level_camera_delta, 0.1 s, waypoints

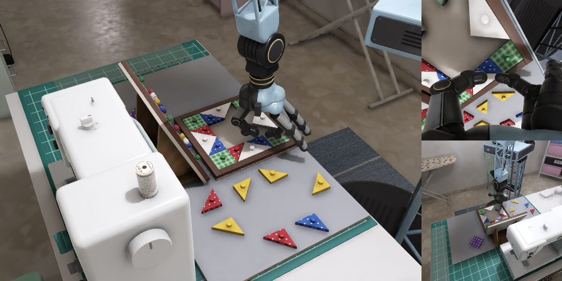R 126 803 857, 7 100 -2, 96 -8 -25, 14, tips 0 -21 158, 30 114 166, 0 17 160, -30 113 166. Camera 863, -1 69 72, 100 2 0

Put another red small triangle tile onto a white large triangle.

R509495394500482500507t500498500i500510492m500505500r500511491
